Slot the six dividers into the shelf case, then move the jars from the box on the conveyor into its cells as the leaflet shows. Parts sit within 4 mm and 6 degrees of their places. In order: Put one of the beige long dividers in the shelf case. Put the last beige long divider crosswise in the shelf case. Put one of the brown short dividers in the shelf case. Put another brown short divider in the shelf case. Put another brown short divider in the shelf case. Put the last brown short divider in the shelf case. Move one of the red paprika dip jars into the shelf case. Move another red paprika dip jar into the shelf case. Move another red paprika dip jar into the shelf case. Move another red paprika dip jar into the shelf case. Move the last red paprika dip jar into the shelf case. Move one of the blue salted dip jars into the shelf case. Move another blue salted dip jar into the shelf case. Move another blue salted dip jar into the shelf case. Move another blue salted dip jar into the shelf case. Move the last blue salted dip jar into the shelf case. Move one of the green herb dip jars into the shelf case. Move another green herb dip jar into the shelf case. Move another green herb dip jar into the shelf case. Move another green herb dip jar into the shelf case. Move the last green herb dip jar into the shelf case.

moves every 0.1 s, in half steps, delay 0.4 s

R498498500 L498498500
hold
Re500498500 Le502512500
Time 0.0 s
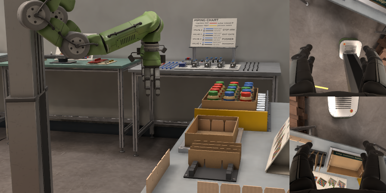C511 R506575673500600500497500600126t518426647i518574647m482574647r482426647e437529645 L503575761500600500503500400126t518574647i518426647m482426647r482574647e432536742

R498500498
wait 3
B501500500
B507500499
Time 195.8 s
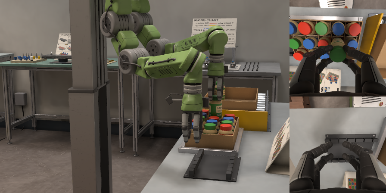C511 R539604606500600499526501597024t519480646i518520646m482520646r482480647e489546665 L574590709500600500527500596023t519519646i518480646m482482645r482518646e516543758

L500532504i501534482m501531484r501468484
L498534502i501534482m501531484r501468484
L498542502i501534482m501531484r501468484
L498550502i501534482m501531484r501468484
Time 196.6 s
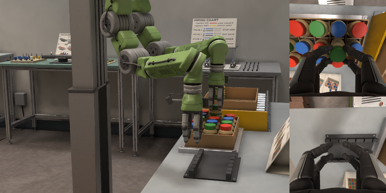C511 R539604606500600499526500597024t519480646i518520646m482520646r482480647e489546665 L575602709499600501527500596023t519519645i518480646m482482645r482518645e516546758

Li502534482m502531485r502468484
Li502534482m502531484r502468484
L498498502t499482492i501527488m501524489r501475489
L498500502t500494498i500510497m500509497r500491497
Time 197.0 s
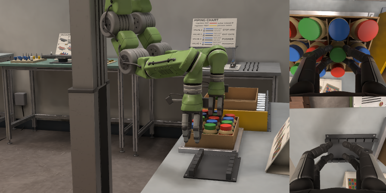C511 R539604606500600499526500597024t519480646i518520646m482520646r482480647e489546665 L575610709499600501527500596023t519519645i518480646m482482645r482518645e516548758

Lt500501500i500499500m500499500r500501500
Lt500501500i500499500m500499500r500501500
L498502504t500501500i500499500m500499500r500501500
Lt500502500i500498500m500498500r500501500
L498498502t499506500i500494500m500493500r500506500
L498480504t499509500i500491500m500490500r500510500
L500458508i500491500m500490500r500510500
L506444532t500503500i500496500m500495500r500505500
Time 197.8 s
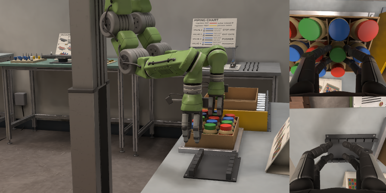C511 R539604606500600499526500597024t519480646i518520646m482520646r482480647e489546665 L574610709499600500527500596028t520521646i518478646m482480646r482520646e516548759

L509446562
L515462588i500501500
L521480604t500500501m500501501
L521488608
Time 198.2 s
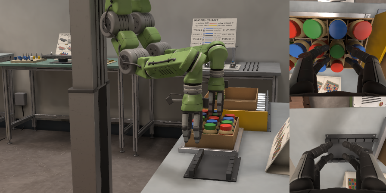C511 R539604606500600500526500597024t519480646i518520646m482520646r482480647e489546665 L575604710499600500527500596045t519530646i518469646m482470646r482530646e515547759

L521488608
L521488608
L521486610
L521486610
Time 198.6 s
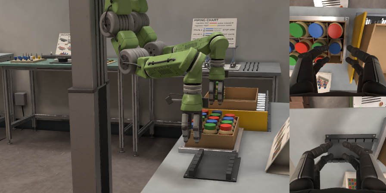C511 R539604606500600500526500597024t519480646i518520646m482520646r482480647e489546665 L579597730499600499527501596045t519530646i518469646m482470646r482531646e512546765

L521486610
L521486608
L519486608
L519486610502500498500
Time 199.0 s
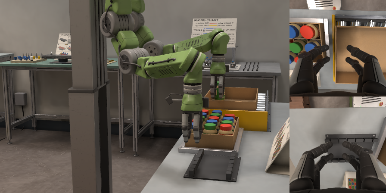C511 R539604606500600500526500597024t519480646i518520646m482520646r482480647e489546665 L583595750499600499527501596045t519530647i518470646m482470647r482531646e510546771

L521484610
L521484610e532480524
L521484608
L519484608
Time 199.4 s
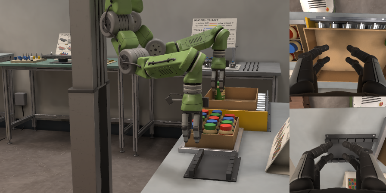C511 R539604606500600500526500597024t519480646i518520646m482520646r482480647e489546665 L588591776499600499527501596045t519530647i518470646m482470647r482531646e512544775

L519486608
L521486608
L519486606
L515490590
